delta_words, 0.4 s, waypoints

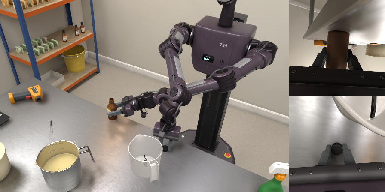R 107 891 801, -2 100 -9, -96 0 28, 27. L -156 855 1016, -92 38 6, -7 0 -100, 46. Camera 1804, 1 60 80, 100 -1 0

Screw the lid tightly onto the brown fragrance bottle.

R left 1 up 10 tipaway 0 close 27 L right 0 tipaway 0 close 10
